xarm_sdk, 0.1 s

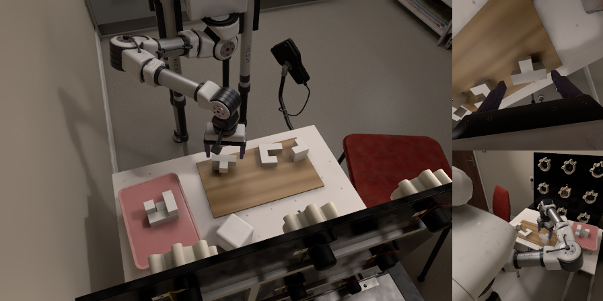R 648 -109 86, -1 1 -100, -35 -94 -1, 93. Base. Camera 1216 -295 902, -57 19 -80, 30 95 1
arm.set_servo_cartesian([647.6, -108.9, 85.7, -179.7, 0.7, -20.6])
arm.set_gripper_position(719)
base.move(0.0, 0.0, 0.0)

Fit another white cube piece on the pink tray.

arm.set_servo_cartesian([646.3, -109.5, 81.7, -179.7, 0.7, -20.6])
base.move(0.0, 0.1, 0.0)
